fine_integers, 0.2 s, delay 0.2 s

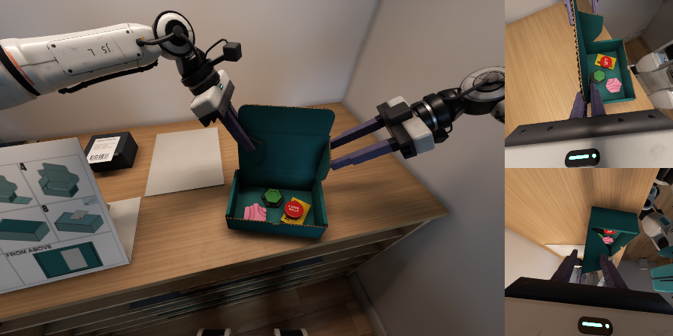R 479 -193 170, 7 77 -64, -100 9 1, 56. L 509 8 173, -7 -49 -87, -100 9 3, 8. Base. Head 0 49. Camera 148 0 496, 66 0 -75, 0 -100 0
47934,-19255,17012,-16039,17691,7614,5562,50877,773,17282,18251,-19890,4521,844,0,0,0,14,8492

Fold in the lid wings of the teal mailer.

49548,-16561,16848,-15214,16802,8530,5597,51060,716,17296,18461,-19753,4676,24,16,13,5,7,8491
